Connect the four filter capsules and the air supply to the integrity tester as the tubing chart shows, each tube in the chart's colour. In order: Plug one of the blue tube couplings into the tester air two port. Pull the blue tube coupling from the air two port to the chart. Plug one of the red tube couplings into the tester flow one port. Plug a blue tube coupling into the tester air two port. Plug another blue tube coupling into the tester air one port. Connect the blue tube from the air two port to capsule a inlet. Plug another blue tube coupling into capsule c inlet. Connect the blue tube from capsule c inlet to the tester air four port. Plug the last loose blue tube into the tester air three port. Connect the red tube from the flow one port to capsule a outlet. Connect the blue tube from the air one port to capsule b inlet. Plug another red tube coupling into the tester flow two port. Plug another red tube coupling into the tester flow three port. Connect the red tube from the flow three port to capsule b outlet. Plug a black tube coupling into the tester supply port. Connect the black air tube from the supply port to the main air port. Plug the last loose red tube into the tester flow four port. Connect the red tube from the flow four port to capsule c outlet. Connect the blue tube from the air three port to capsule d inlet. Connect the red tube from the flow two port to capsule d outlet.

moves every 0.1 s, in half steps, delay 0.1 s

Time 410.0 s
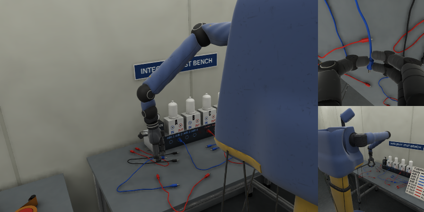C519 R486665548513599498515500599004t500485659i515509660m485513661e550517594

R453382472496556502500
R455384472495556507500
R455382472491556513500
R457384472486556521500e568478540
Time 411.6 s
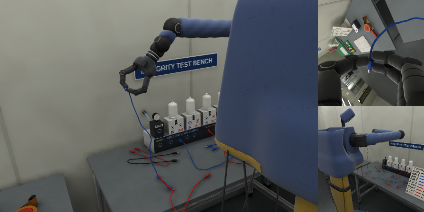C519 R457566529434567465576558469004t500485659i515509660m485513661e603515616

R493382487448532519500
R491396489451526517500e545542504
R493420489463520514500e530534501
R495444492475514510500e522528500
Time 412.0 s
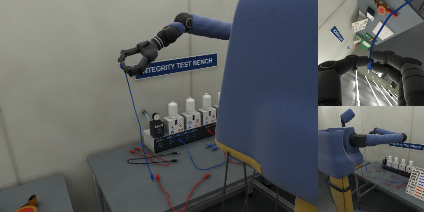C519 R455542527419544463557548434004t500485659i515509660m485513661e613523618

R497474492
R498488496494502505500t500519488i500485492m500483491
Rt500515491i500488494m500486493
Ri500489494
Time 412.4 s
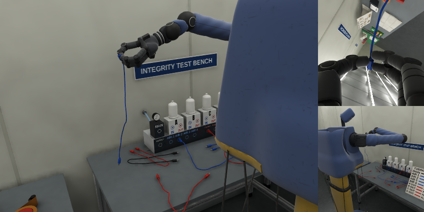C519 R454535527414536463550543425004t500485659i515509660m485513661e614526618

hold
hold
R497498492
R497500492
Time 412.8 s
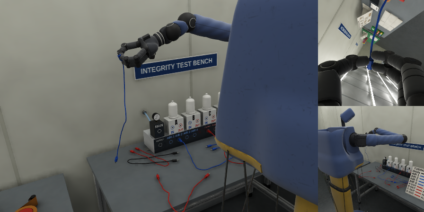C519 R454535527414536463550543425004t500485659i515509660m485513661e615527618

R499500494
hold
hold
hold
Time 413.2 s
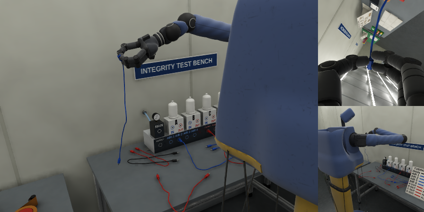C519 R454535526414536463550543425004t500485659i515509660m485513661e615527618

hold
hold
hold
hold
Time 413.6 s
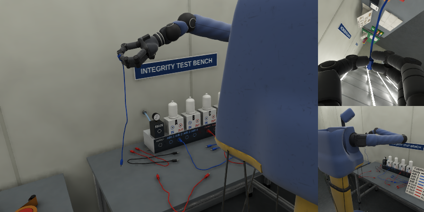C519 R454535526414536463550543425004t500485659i515509660m485513661e614527618

hold
hold
hold
hold
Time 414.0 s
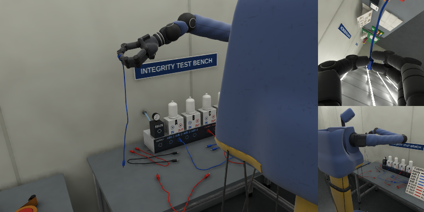C519 R454535526414536463550543425004t500485659i515509660m485513661e614527618

hold
hold
hold
hold
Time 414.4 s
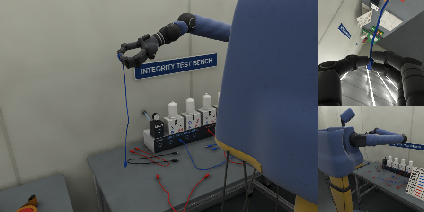C519 R454535526414536463550543425004t500485659i515509660m485513661e614527618

hold
hold
hold
hold
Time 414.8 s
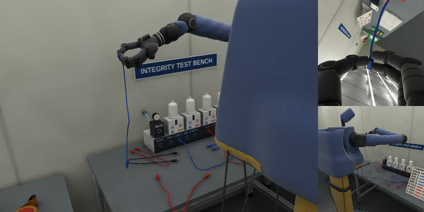C519 R454535526414536463550543425004t500485659i515509660m485513661e614527618

hold
hold
hold
hold
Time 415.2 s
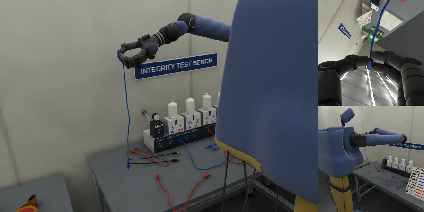C519 R454535526414536463550543425004t500485659i515509660m485513661e614527618

hold
hold
hold
hold
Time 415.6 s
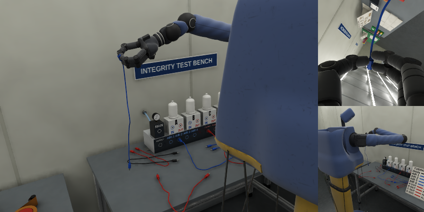C519 R454535526414536463550543425004t500485659i515509660m485513661e614527618

hold
hold
hold
hold
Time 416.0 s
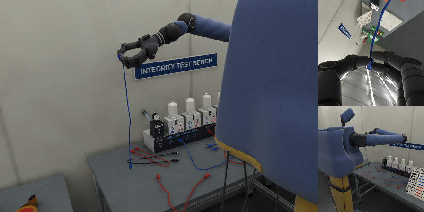C519 R454535526414536463550543425004t500485659i515509660m485513661e614527618

hold
hold
hold
hold
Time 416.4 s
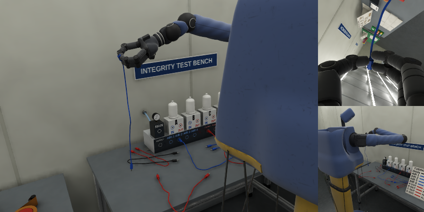C519 R454535526414536463550543425004t500485659i515509660m485513661e614527618

hold
hold
hold
hold
